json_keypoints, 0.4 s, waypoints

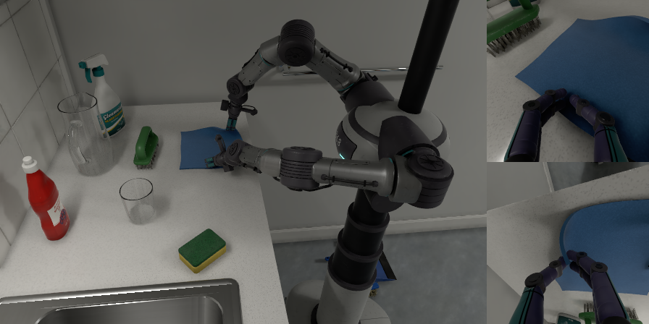R 366 -307 57, 17 -21 -96, 14 97 -19, 0, tips 0 -5 97, 8 4 97, -8 6 98. L 432 -184 16, 49 -62 -62, -85 -50 -17, 3, tips 0 8 96, 8 -7 96, -8 -7 97. Camera 431 700 715, -8 -78 -62, -99 10 1
{"right": {"points": [345.5, -282.2, 172.4, 365.0, -317.2, 58.9, 367.9, -297.7, 55.1], "thumb": [0.0, -5.0, 96.7], "index": [7.6, 3.6, 97.4], "middle": [-7.6, 6.4, 97.7]}, "left": {"points": [374.1, -109.4, 89.8, 422.6, -189.4, 13.8, 442.3, -177.8, 17.7], "thumb": [0.0, 7.7, 96.3], "index": [7.6, -6.7, 96.4], "middle": [-7.6, -6.9, 96.7]}}

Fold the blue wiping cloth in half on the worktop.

{"right": {"points": [336.5, -264.1, 174.7, 369.1, -304.6, 66.1, 367.7, -285.4, 60.4], "thumb": [0.0, 4.4, 92.3], "index": [7.6, -3.9, 93.8], "middle": [-7.6, -1.5, 94.6]}, "left": {"points": [374.5, -109.3, 88.6, 422.5, -189.5, 12.4, 443.0, -177.4, 16.4], "thumb": [0.0, 7.8, 96.5], "index": [7.6, -6.7, 96.1], "middle": [-7.6, -9.3, 98.0]}}
